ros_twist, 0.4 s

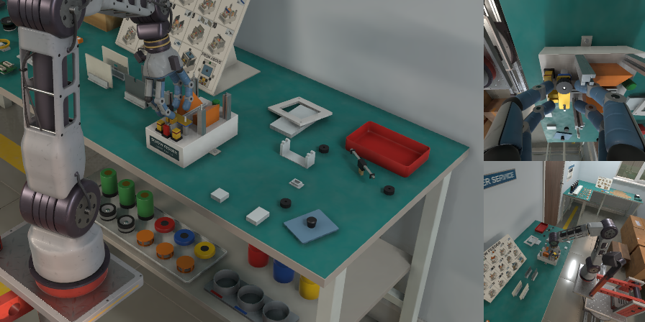R 694 45 117, 0 -26 -97, 100 0 0, 31, tips 18 -23 147, 18 24 147, -18 24 146, -18 -23 146. Base. Camera -389 -1053 1100, 62 51 -59, 64 -76 2

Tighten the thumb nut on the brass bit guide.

twist: {linear: {x: 0.000, y: 0.000, z: 0.000}, angular: {x: 0.00, y: 0.00, z: 0.00}}
gripper: {position: 0.017}
thumb: {thumb_x: 0.000, thumb_y: 0.015, thumb_z: 0.000}
index: {index_x: 0.000, index_y: -0.012, index_z: 0.000}
middle: {middle_x: 0.000, middle_y: -0.019, middle_z: 0.000}
ring: {ring_x: 0.000, ring_y: 0.016, ring_z: 0.000}
cmd_vel: {linear: {x: 0.000, y: 0.000}, angular: {z: 0.000}}
